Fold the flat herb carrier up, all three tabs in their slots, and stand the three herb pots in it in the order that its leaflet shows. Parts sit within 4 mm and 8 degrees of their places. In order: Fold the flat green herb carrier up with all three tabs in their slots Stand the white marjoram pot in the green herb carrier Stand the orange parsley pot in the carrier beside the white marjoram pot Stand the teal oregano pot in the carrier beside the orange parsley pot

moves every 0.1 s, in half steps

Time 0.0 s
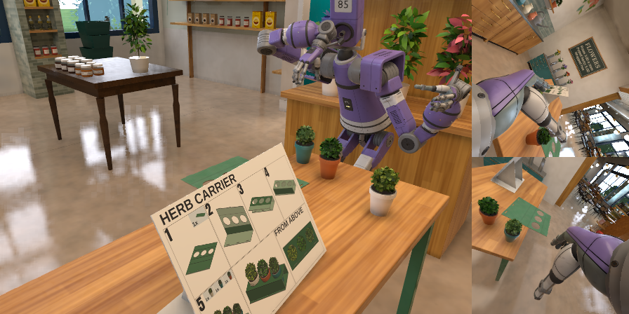C524 R578578637500600500419500442096t515488623i521606624m504606625r487607622e536546691 L664573555401491489491481598096t515512623i521394624m504394625r487393622e693640618

hold
R491502501501496498500e495498515 L496500499493504495500
R478504503501492496500e484498539 L490500499482510490500
R458508506502486494500e475504565 L481498500466516482500
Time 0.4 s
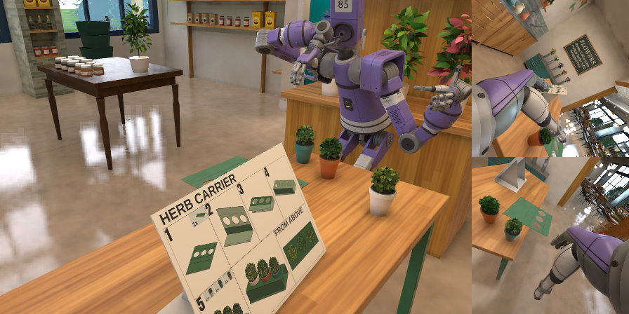C524 R575579638502600501421502438096t515488623i521606624m504606625r487607622e535546695 L662573556400496495495491599096t515512623i521394624m504394625r487393622e693639617

R441510511501480492500e467524582 L471496498452524473500
R427510515499476491500 L464494500440530466500
R421512519496474492500 L460496501435534462500
R418510522491474495500 L458496500431536461500
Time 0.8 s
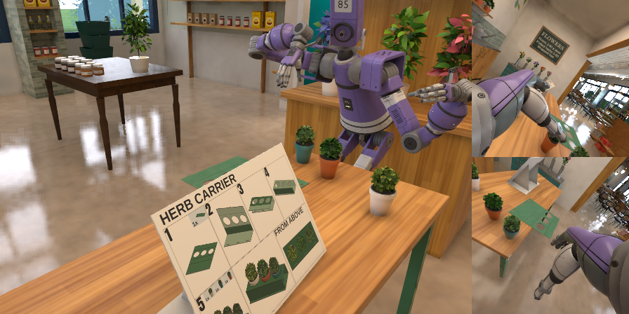C524 R559581641508600500434505425096t515488623i521606624m504606625r487607622e528554714 L654573556404524514522534592096t515512623i521394624m504394625r487393622e693636609

R421506525488476498500 L460494501433534462500e501464443
R420506529486478504500 L459494503431534461500
R422504534485480507500 L458496504433534462500
R425502537482482509500 L458496504433534462500
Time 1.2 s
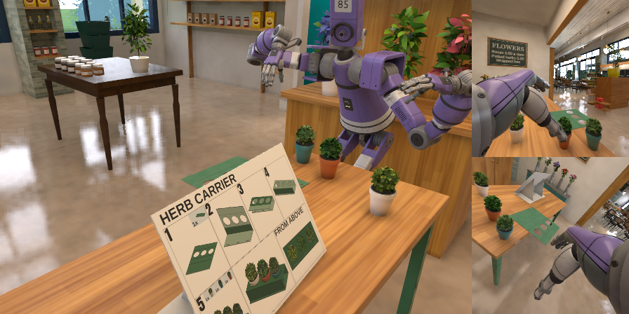C524 R541582648506599490448495415096t515488623i521606624m504606625r487607622e527565735 L645574557421559516557561555096t515512623i521394624m504394625r487393622e694627597

R426502542481486512500 L456494506431536461500
R429502545482488515500 L455496508431534461500
R433502546483490517500 L457498508432534464500
R434500549483492519500 L457498508433534462500
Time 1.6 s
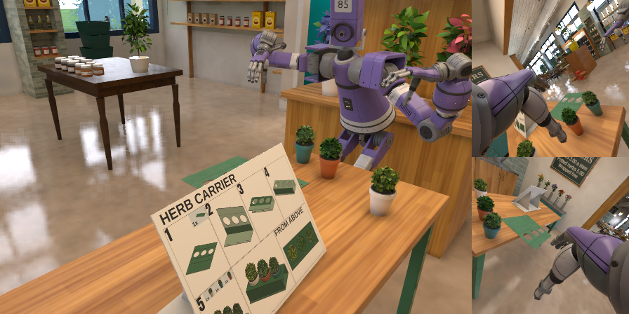C524 R525583657495597477457477412096t515488623i521606624m504606625r487607622e533572756 L636574558445583496583556503096t515512623i521394624m504394625r487393622e696615587

R437500552482494521500 L457500508433534462500
R443502554485496520500 L460502511434534464500
R451500549487498519500 L464502511441530469500
R461500537490500516500 L470502506454524475500
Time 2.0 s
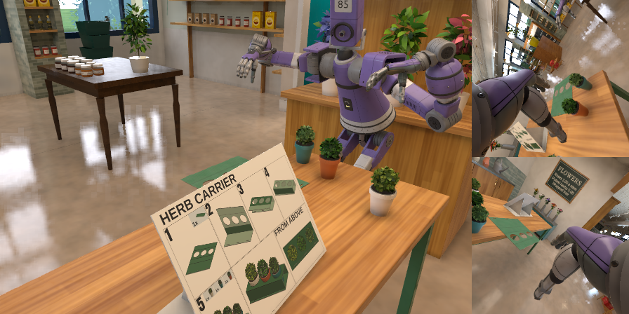C524 R513582668482592466464461415096t515488623i521606624m504606625r487607622e544573772 L629574559464587466590523462096t515512623i521394624m504394625r487393622e698602581

R472500526492500512500 L480502503468516482500
R485500514495500507500 L490500503482508490500
hold
hold
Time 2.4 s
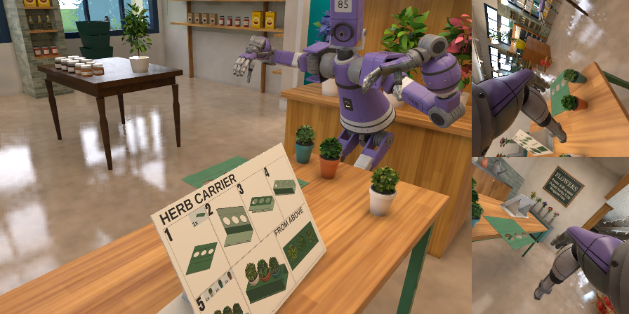C524 R510582670478590463466458416096t515488623i521606624m504606625r487607622e548572776 L627574559467585458589512455096t515512623i521394624m504394625r487393622e699596579

hold
R500500500
hold
B500499501
B501498502
L498500499 B502497503
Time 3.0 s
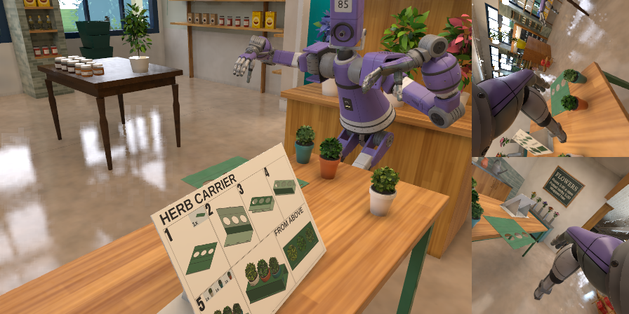C524 R510582670478590463466458416096t515488623i521606624m504606625r487607622e547572776 L627574559467585458589513456096t515512623i521394624m504394625r487393622e699597580

B503495505
B504493506
B505492507
B506491509
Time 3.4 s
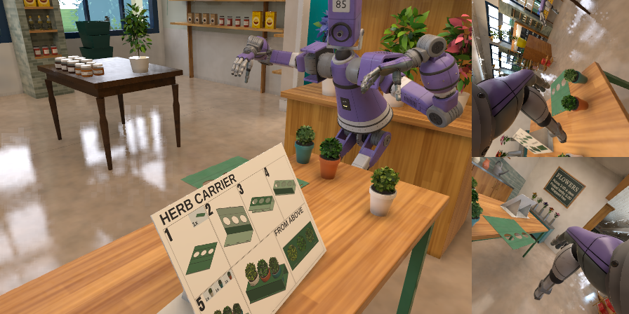C524 R507582669479590463468458415096t515488623i521606624m504606625r487607622e543572776 L626574560468585458590513457096t515512623i521394624m504394625r487393622e698597582

B507490511
B508489511
B508487512
B509486514
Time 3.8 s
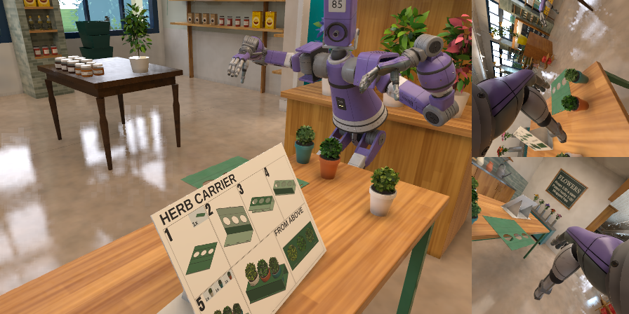C524 R502582666480590462471458414096t515488623i521606624m504606625r487607622e534572774 L625575561469585457591513460096t515512623i521394624m504394625r487393622e696597586

B510484515
B511483517
B511482518
B512481519
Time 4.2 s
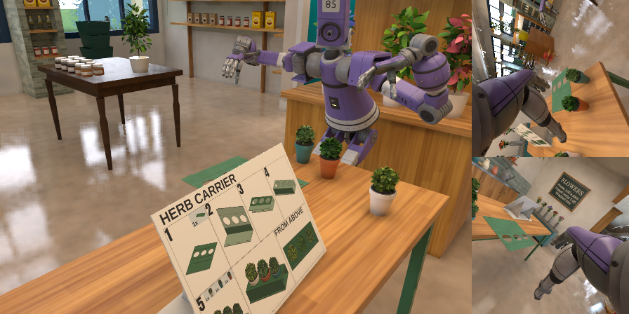C524 R496582662482590461475458413096t515488623i521606624m504606625r487607622e522572771 L624574563472585455593513465096t515512623i521394624m504394625r487393622e693597591

B513480519
B514478521
B515477522
B516476524
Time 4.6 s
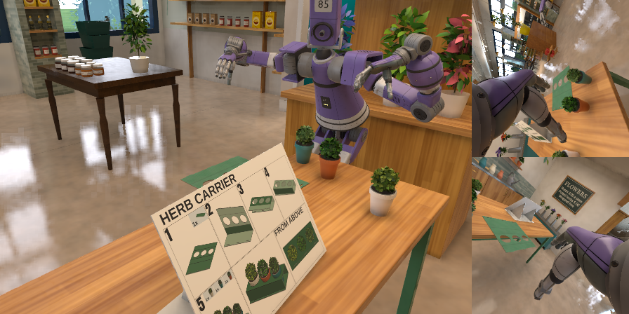C524 R489582657484590460480458412096t515488623i521606624m504606625r487607622e507572767 L622574566474585454595513470096t515512623i521394624m504394625r487393622e689597599

B516476525
B517475525
B518473526
B518471528
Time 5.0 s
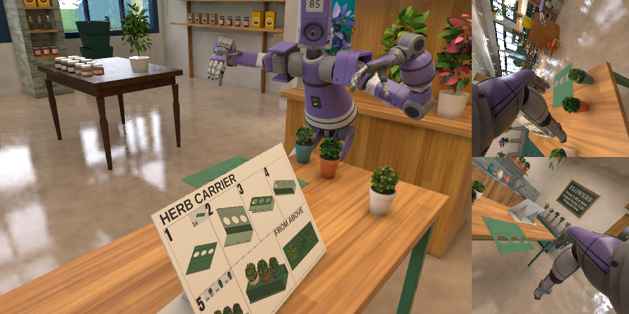C524 R479582648487590459488458410096t515488623i521606624m504606625r487607622e489572761 L619574569478585451597513479096t515512623i521394624m504394625r487393622e684597607

B519471529
B519471529
B521469531
B521468531
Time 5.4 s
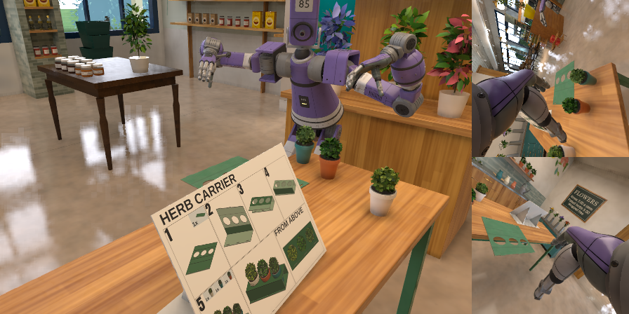C524 R469582639491590458496458409096t515488623i521606624m504606625r487607622e469572751 L616575573483585450598513488096t515512623i521394624m504394625r487393622e677597616

B521468532
B522467532
B522467533
B523466534
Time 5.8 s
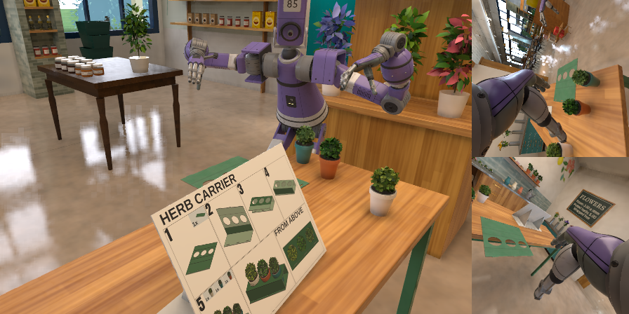C524 R458582627496590458505458409096t515488623i521606624m504606625r487607622e447572739 L611574576488585448599513498096t515512623i521394624m504394625r487393622e668597625

B524465535
B524464536
B524464536
B524463536
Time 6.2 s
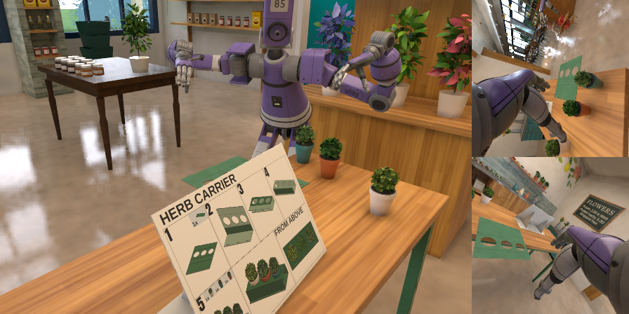C524 R449582613500590457515458411096t515488623i521606624m504606625r487607622e425573723 L606574579494585447599513509096t515512623i521394624m504394625r487393622e657597634

B525463537
B525462538
B526461538
B526462537
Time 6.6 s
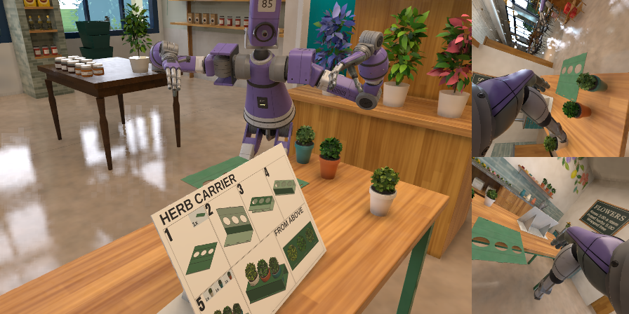C524 R440582597505590458525458413096t515488623i521606624m504606625r487607622e404573704 L601574582500585447597513520096t515512623i521394624m504394625r487393622e645597643

B526462538
B526461539
B527460540
B526461539
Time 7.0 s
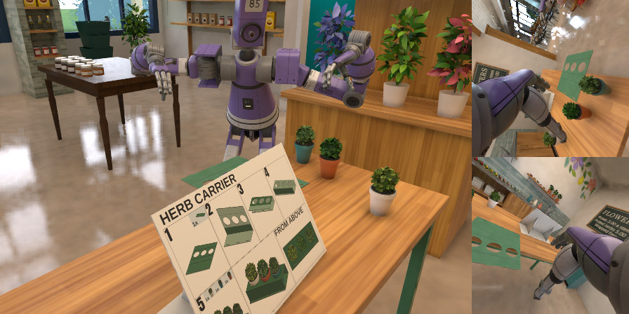C524 R433582580510590459536458417096t515488623i521606624m504606625r487607622e385573682 L595574584506585447594513531096t515512623i521394624m504394625r487393622e631597649

B527460540
B527460540
B527460540
B527460540
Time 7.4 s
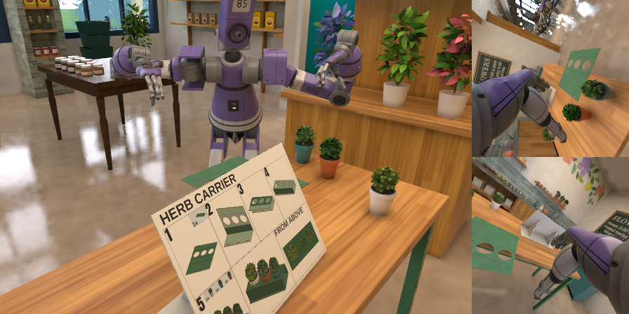C524 R429582561515590460546458422096t515488623i521606624m504606625r487607622e368573656 L589574585513585448590513543096t515512623i521394624m504394625r487393622e617597655

B526460539
B526460539
B527461539
B527461540
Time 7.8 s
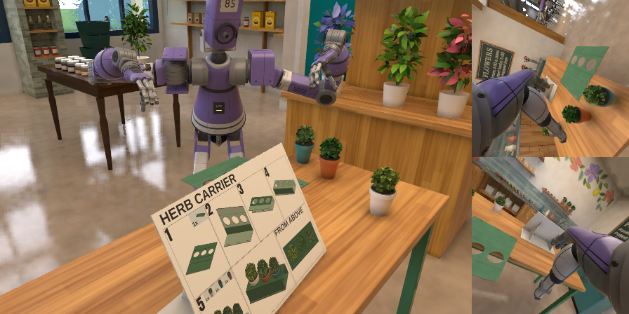C524 R426582543520590462555458428096t515488623i521606624m504606625r487607622e355572630 L582574586519585450584513553096t515512623i521394624m504394625r487393622e602597658

B526461539
B526461539
B525462537
B525462538
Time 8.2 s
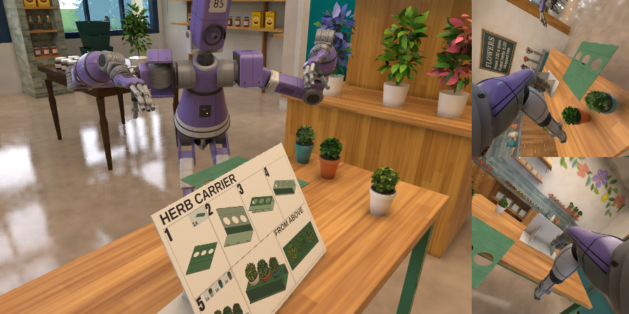C524 R426582524524590465563458435096t515488623i521606624m504606625r487607622e345572602 L576574586525585453577513563096t515512623i521394624m504394625r487393622e586597660

B525463537
B525462537
B525462537
L498500499 B524464536
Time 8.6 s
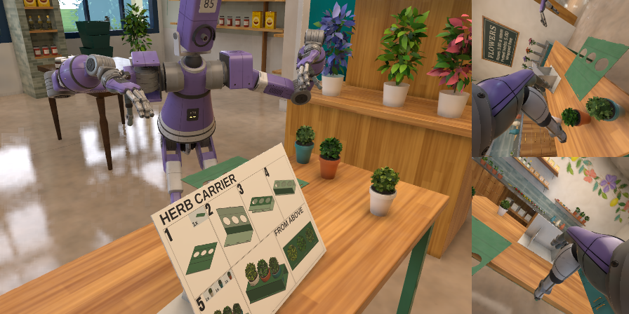C524 R428582507528590468570458442096t515488623i521606624m504606625r487607622e338573575 L570574585530585456569513571096t515512623i521394624m504394625r487393622e572597660

B524464536
B524465535
B523466534
B522467533
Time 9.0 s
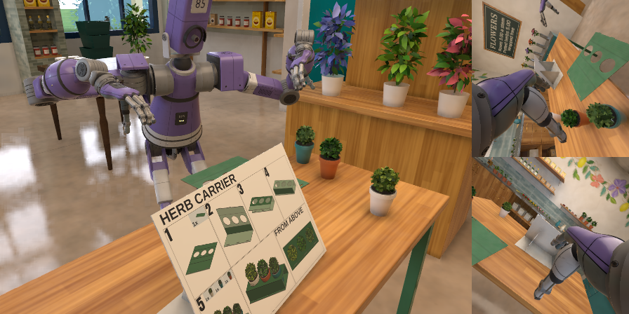C524 R432582490532590471576458450096t515488623i521606624m504606625r487607622e336573548 L564574583535585460561513578096t515512623i521394624m504394625r487393622e558597658

B521468532
B521468532
B521469530
B520469530
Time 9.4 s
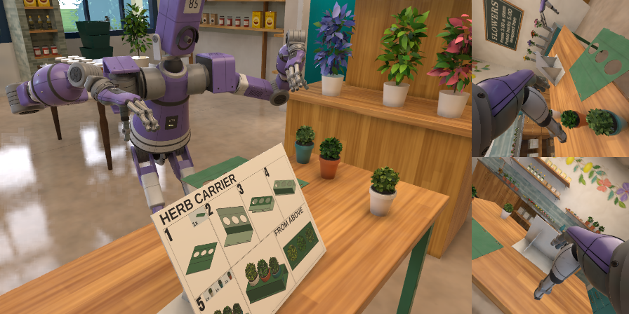C524 R437582476534590474580458458096t515488623i521606624m504606625r487607622e335573524 L559574582538585463553513584096t515512623i521394624m504394625r487393622e546597655

B519470529
B519471529
B519472528
B518473527
